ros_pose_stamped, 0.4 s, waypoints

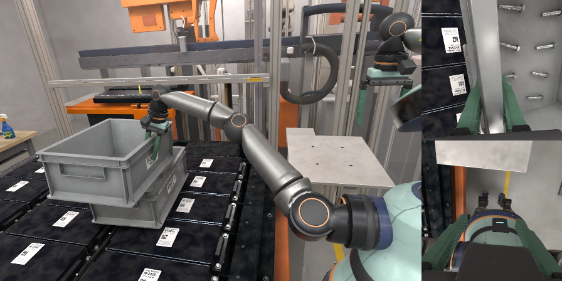R 280 54 261, 0 0 -100, 0 -100 0, 80. L 290 754 121, -8 32 -94, -2 95 32, 23. Camera -459 314 524, 88 25 -40, 24 -97 -7
right_pose: {position: {x: 0.2801, y: 0.0541, z: 0.2607}, orientation: {x: 1.000, y: 0.000, z: 0.000, w: 0.001}}
right_gripper: {position: 0.0800}
left_pose: {position: {x: 0.2901, y: 0.7544, z: 0.1206}, orientation: {x: 0.017, y: -0.986, z: -0.164, w: 0.038}}
left_gripper: {position: 0.0233}

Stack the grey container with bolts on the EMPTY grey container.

right_pose: {position: {x: 0.2796, y: 0.0523, z: 0.2609}, orientation: {x: 1.000, y: 0.000, z: 0.000, w: 0.000}}
left_pose: {position: {x: 0.2938, y: 0.7570, z: 0.1118}, orientation: {x: 0.017, y: -0.979, z: -0.198, w: 0.039}}
left_gripper: {position: 0.0002}
